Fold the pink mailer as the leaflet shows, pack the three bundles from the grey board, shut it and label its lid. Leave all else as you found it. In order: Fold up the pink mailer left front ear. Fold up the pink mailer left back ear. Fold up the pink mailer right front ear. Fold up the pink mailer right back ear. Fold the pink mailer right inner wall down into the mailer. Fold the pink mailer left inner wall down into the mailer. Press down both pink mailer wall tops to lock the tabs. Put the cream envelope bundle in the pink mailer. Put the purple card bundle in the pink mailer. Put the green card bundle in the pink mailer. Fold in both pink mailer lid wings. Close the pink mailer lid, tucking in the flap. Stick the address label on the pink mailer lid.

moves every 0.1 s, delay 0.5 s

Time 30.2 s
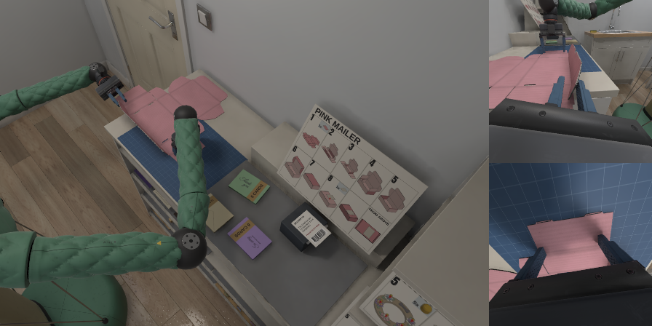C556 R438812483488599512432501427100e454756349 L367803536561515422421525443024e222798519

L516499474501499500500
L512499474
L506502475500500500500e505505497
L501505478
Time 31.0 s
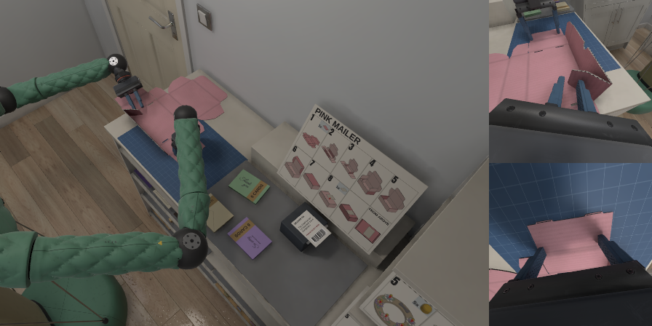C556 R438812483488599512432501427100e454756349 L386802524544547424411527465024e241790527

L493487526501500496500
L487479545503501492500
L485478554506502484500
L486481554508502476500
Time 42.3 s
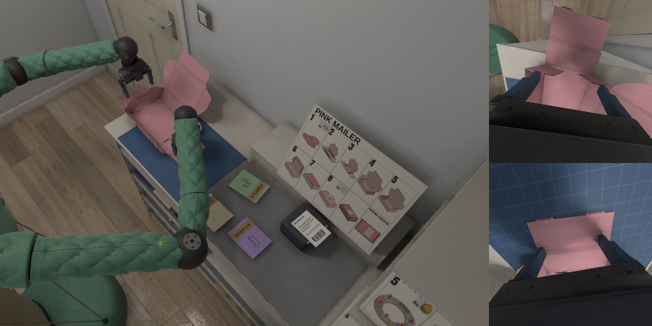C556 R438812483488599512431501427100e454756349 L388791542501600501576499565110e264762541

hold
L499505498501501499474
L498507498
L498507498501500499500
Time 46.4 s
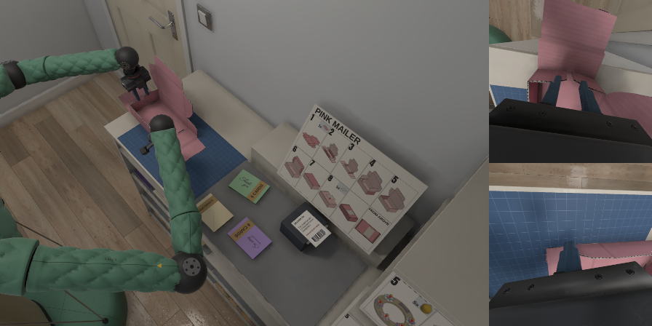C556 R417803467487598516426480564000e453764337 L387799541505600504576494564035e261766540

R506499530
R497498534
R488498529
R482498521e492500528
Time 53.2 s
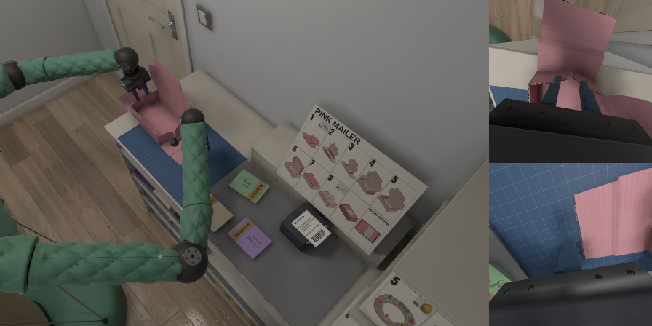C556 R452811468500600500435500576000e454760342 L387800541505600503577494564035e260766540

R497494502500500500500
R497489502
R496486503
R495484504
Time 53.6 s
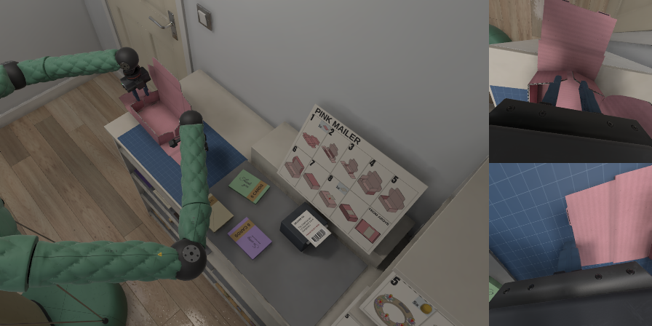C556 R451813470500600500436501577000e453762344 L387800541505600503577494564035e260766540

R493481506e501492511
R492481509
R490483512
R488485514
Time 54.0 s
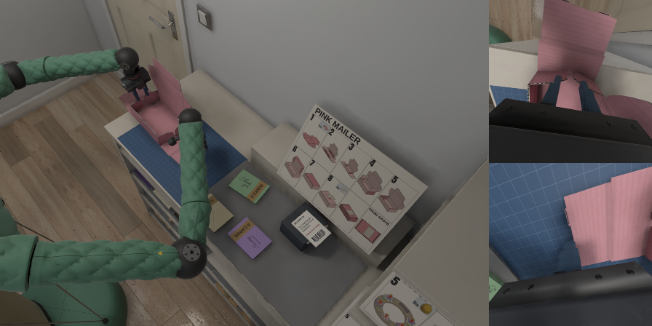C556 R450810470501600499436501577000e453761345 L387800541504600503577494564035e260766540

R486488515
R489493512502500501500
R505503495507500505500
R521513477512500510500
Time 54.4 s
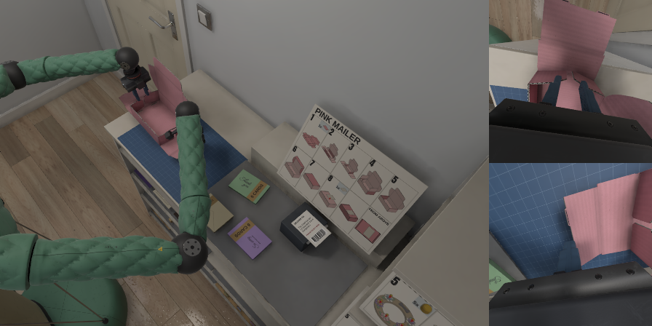C556 R448803473501600499436501577000e454757348 L387800541504600503576494564035e261766540

R525525470514500512500
R519531475513500511500
R510521486508500507500
R503506495
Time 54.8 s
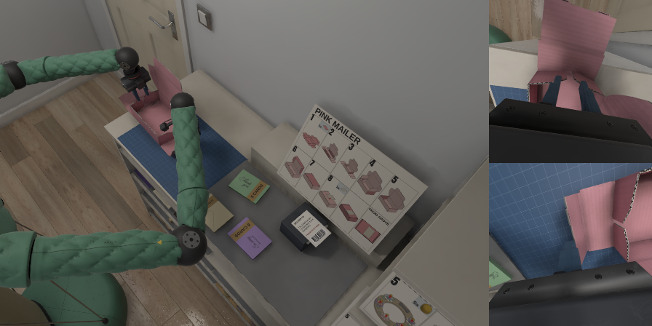C556 R446800476498600503436496577000e454758349 L387800541505600503577495564035e261766540

R499499500501500500500
hold
hold
R494502504
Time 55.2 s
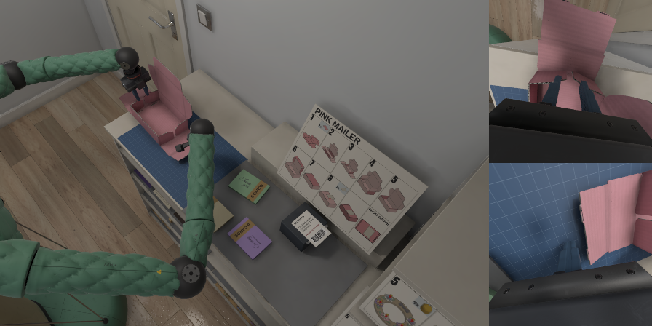C556 R454811466483596520438474574000e452766330 L387800541504600503576494564035e260766540

R489505509501500501500e498504512
R488504511506500505500
R490500511511500509500
R492494508512500511500
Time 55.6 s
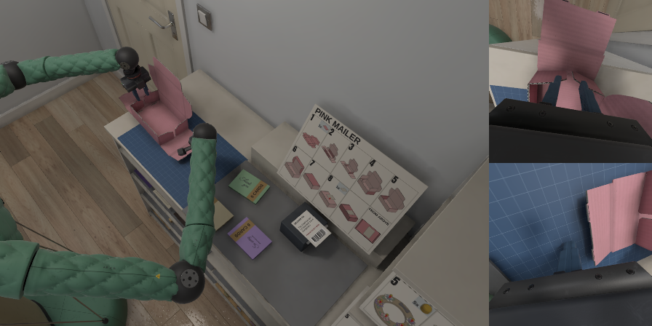C556 R454811466483596521438473574000e452766329 L387800541505600503576494564035e261766540

R494488506512500510500
R493484508511500508500
R489485511508500507500
R485486516504500504500
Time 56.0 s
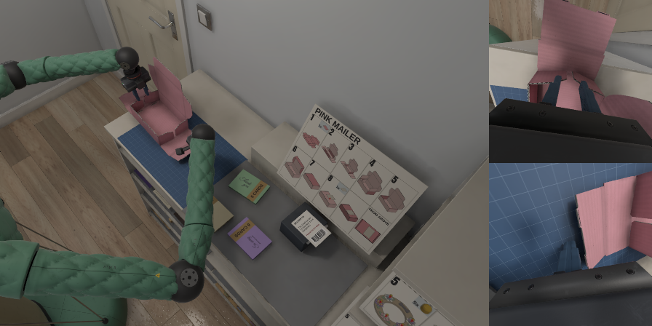C556 R450813470478594527440465572000e452768330 L387800541504600503577495564035e261766540

R483487519
R482487520499500499500
R483485520497500497500
R482483521495500495500
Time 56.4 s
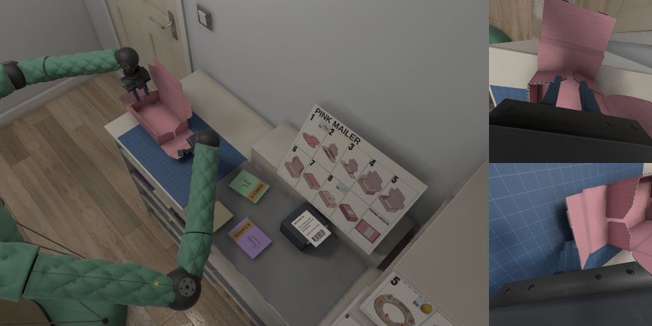C556 R446807475464583542446445564000e449774326 L387800541504600503577494564035e260766540

R482483521492500493500e503483538
R482485520491500492500e503480541
R483486518491500491500
R489492510494500494500
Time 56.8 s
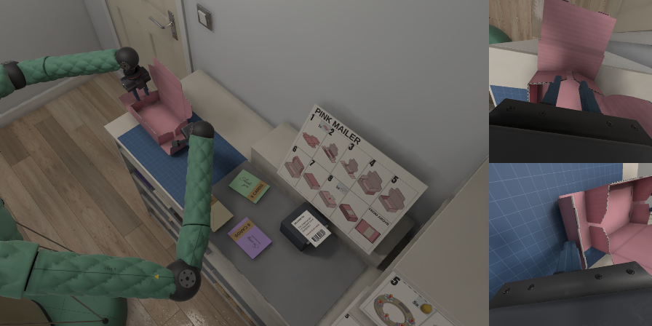C556 R441803482464583542446445564000e449774332 L387800541504600503577495564035e261766540

hold
hold
hold
hold
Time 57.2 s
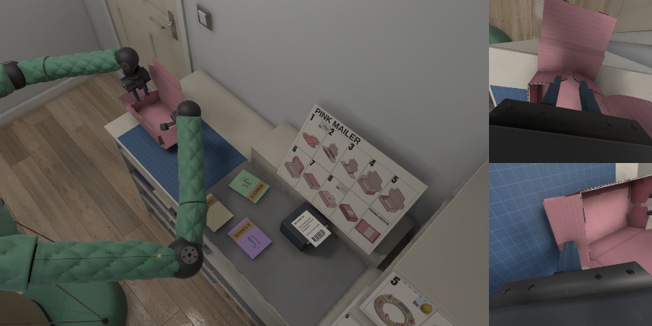C556 R433795491475592530441461570000e451765350 L387800541505600503577494564035e261766540

R497500502495500496540 L499508499
R493502506491500493540 L499506499
R487501513490500492540 L498506500
R483502517489500490525
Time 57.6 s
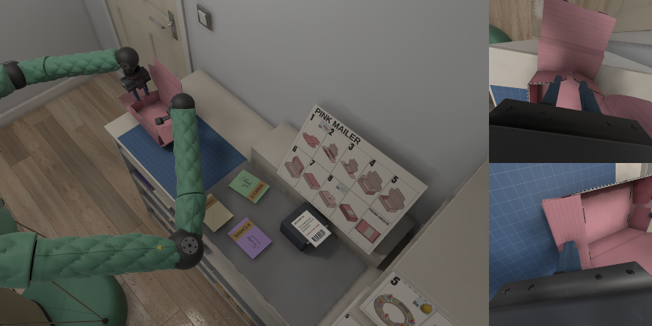C556 R432795492477593529440463571000e451764352 L387800541505600503577494564035e261766540

R487505513486500488500
R494512506485500487500 L499506499
R500518499490500491500
R503521495
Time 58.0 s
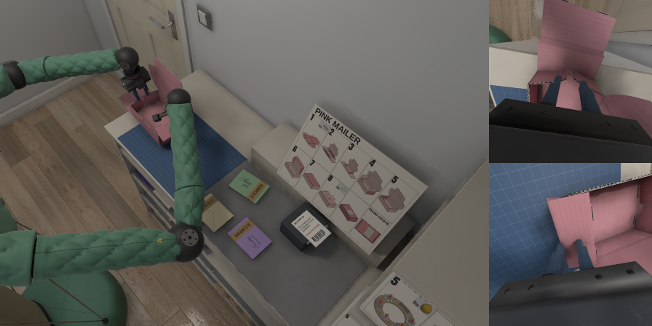C556 R429796495484597519438476574041e450761361 L387800541505600503577494564035e260766540

R504523494
R503522496e496508502
R501514499
R500506499
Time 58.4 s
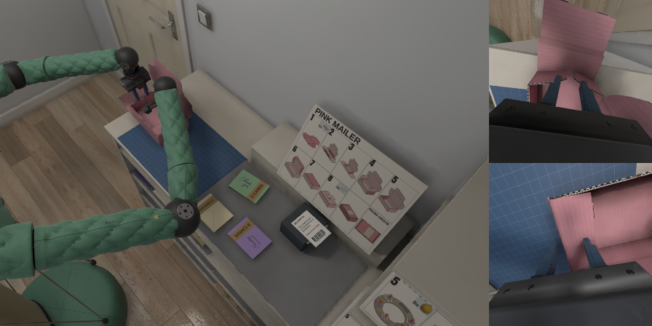C556 R426800499500600500436500577048e447756374 L387800541505600503577494564036e261766540

hold
hold
hold
R500499498500500500460
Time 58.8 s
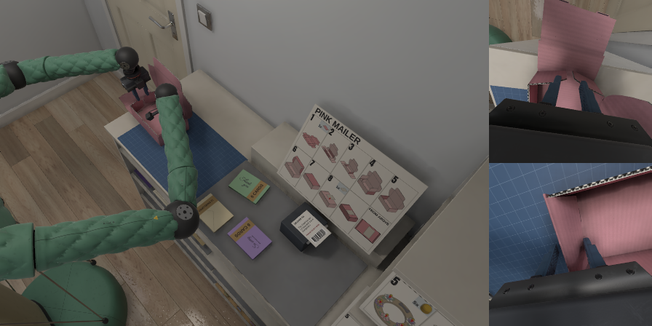C556 R427809498500600500436500577048e446759373 L387800541505600503577494564036e260766540

R500499498500500500460
R500499498500500500460
R500499498500500500463
R499498499500500500500
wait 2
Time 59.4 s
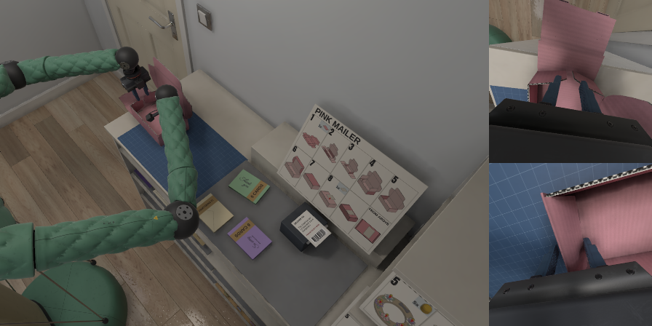C556 R427809498500600500436500577047e446759373 L387800541505600503577494564036e260766540

hold
hold
hold
hold
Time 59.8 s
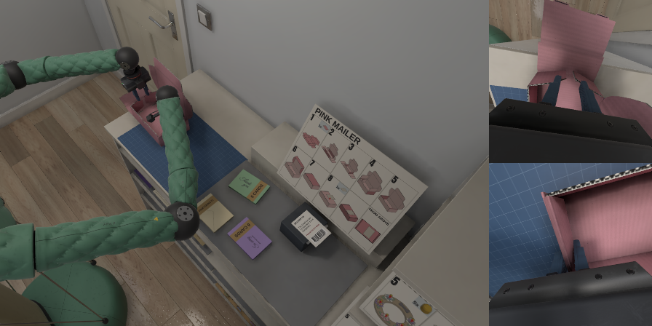C556 R428809497501600499436501577012e447759373 L387800541505600503577494564036e260766540

hold
hold
R497498502502500499507
R500498504510500490500
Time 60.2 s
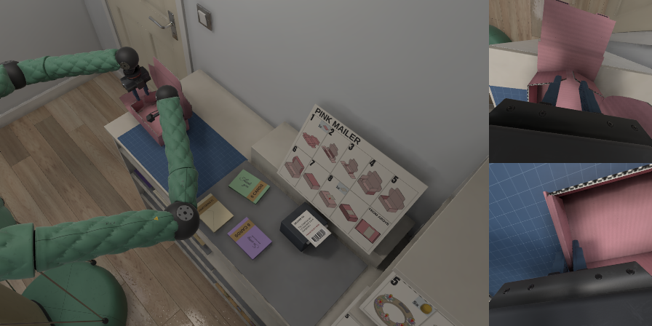C556 R428809497501600499436501577009e447759373 L387800541505600503577494564035e260766540

R503498506519500479500
R504498506524500472500
R504498506524500473500
R505500505523501474500e502507486
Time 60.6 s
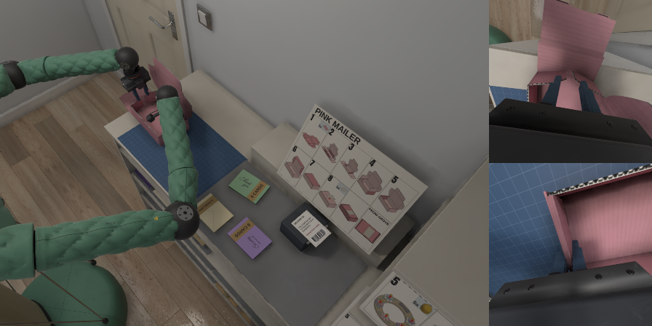C556 R428809497501600499436501577009e447759373 L387800541505600504576494564035e260766540

R504501504521501476500
R502504502513501484500
R501508501
R501511500504501495500
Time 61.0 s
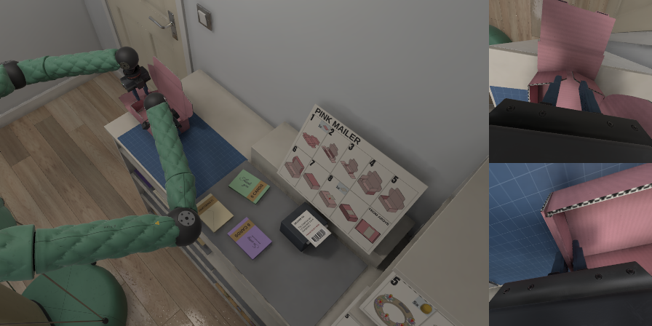C556 R429809499526594520436501576010e449760367 L387800541505600503577494564035e260766540

R501513500
hold
hold
hold
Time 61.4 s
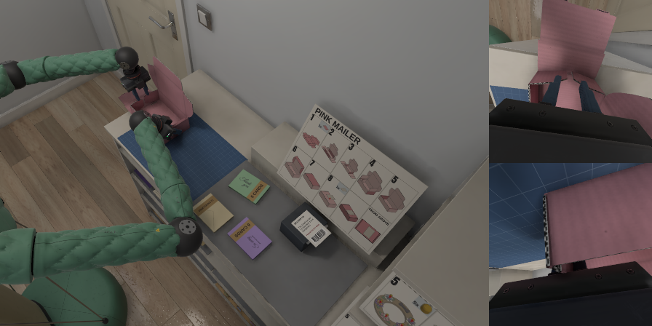C556 R430808501550576542436500576009e449762361 L387800541505600504577494564036e260766540

hold
hold
hold
R500508500503501496490 L499498498499500502500
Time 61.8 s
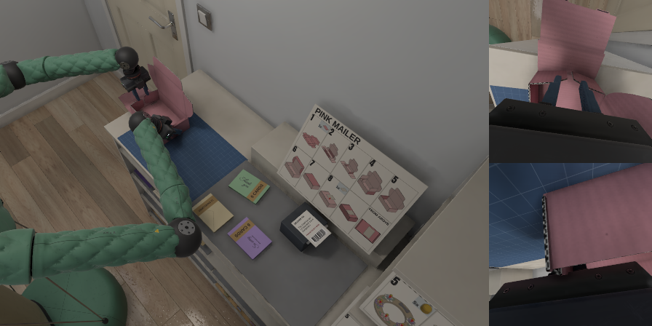C556 R430808501551575543436500577009e449762361 L387799541505600503577494564035e261766540

R500504500 L498490498498499502500
R500503500 L496484500494499499500
L493481504491500496500
L490488508489500493500
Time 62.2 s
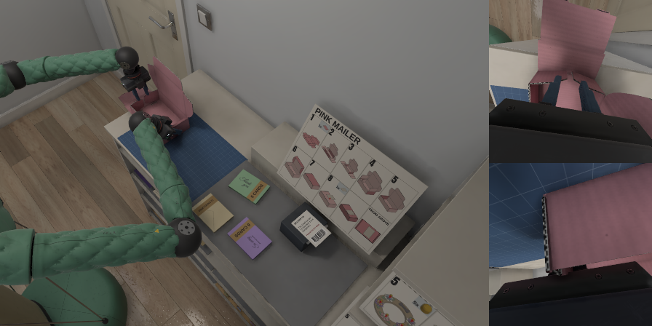C556 R430809501551575543436500577009e449763361 L387799541505600503577494564035e261766540

L490495510489500491500
R500504501502501497500 L493499508491500492500
L496499505494500494500
R501504500 L499499501
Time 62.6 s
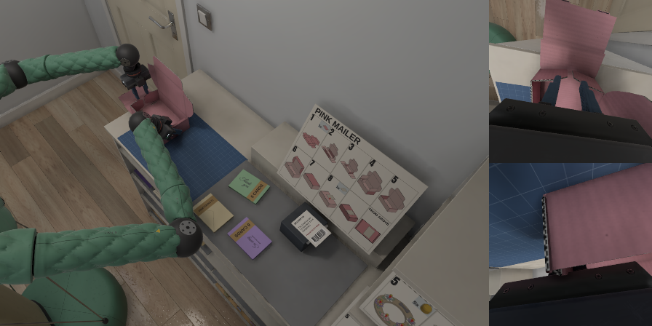C556 R430808501551574543436500577009e449763361 L386796542504600496576499565037e259765541

hold
L500498499500500500500
L500498499
L500499499500500500540
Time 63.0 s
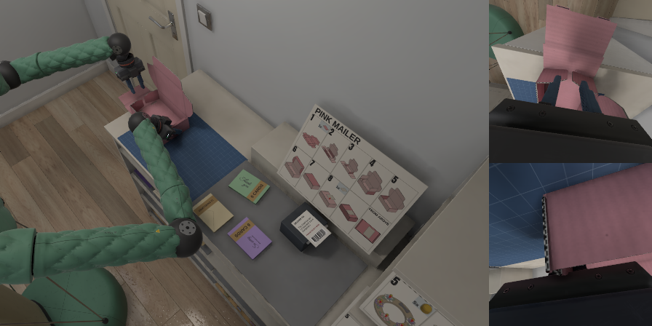C556 R430808501552574543436500576009e449763360 L383794546515597482576500565037e252767540

L500499498500500500540
L500499499500500500540
L500499499500500500540
L500499499500500500540
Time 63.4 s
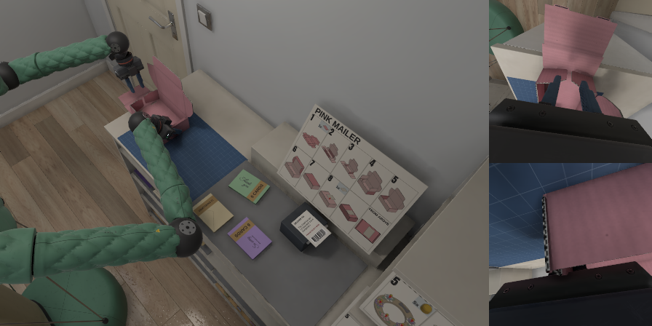C556 R430808501551574543435500576009e449763360 L383794546517597480576500565037e251768540

L500499498500500500523
hold
L500498499
L500500499
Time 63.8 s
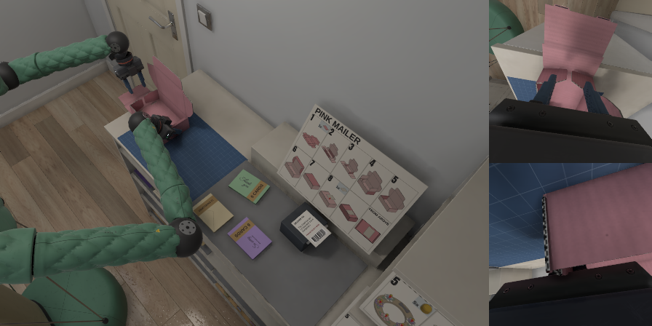C556 R430808501551574543435500576009e449763360 L383794546517597480576500565064e251768540

L501507499
L502516498
L505522493
L508523487
